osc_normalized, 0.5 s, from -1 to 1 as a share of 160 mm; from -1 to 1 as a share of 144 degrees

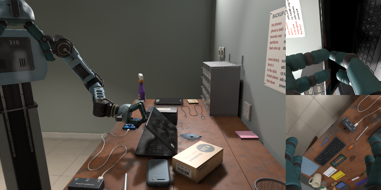R 551 18 409, 0 0 -100, 0 100 0, 112, tips 19 -66 131, 19 66 131, -19 66 131, -19 -66 131. L 469 464 119, 69 69 -21, -15 -15 -98, 0, tips 1 -1 133, 19 -13 105, -19 -13 106, -19 13 106. Camera 1145 -33 416, -80 56 -22, 58 81 -4

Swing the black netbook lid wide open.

[0.000, 0.000, 0.000, 0.000, 0.000, 0.000, -1.00, 0.000, 0.000, 0.000, 0.000, 0.000, 0.000, 0.000, 0.000, 0.000, 0.000, 0.000, 0.000, 0.054, 0.051, 0.078, -0.008, 0.007, 0.000, 1.00, -0.002, 0.015, 0.004, 0.000, 0.000, 0.000, 0.000, 0.000, 0.000, 0.000, 0.000, 0.000]
